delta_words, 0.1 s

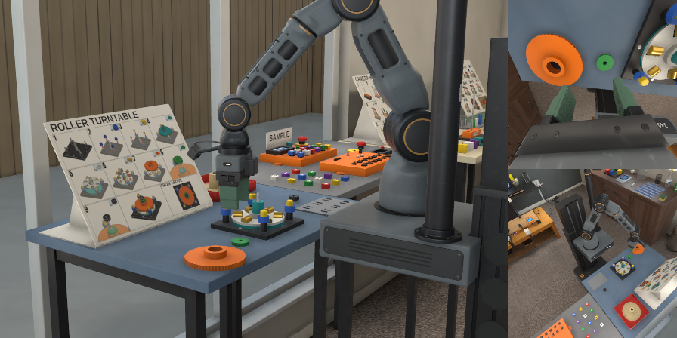R -40 385 1446, 1 100 0, 29 -1 96, 63. Base. Camera 496, 0 22 98, 100 0 0

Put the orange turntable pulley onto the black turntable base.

R left 24 down 9 near 46 ccw 17
